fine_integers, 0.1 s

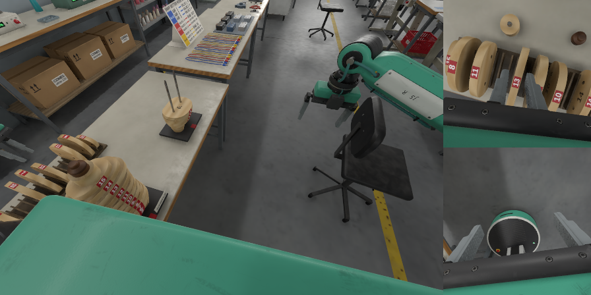R 611 -208 1054, 0 0 -100, -9 -100 0, 110. L 313 779 951, 12 -31 -94, -99 -3 -12, 26. Base. Camera 126 18 1456, 59 13 -80, 22 -98 0
61061,-20847,105430,-31347,1339,36,11000,31304,77934,95056,21097,-20896,4696,2572,0,0,0

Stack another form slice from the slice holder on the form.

61083,-20845,105407,-31343,1337,48,11000,28725,81478,93985,19893,-20799,4125,2572,-1,0,3
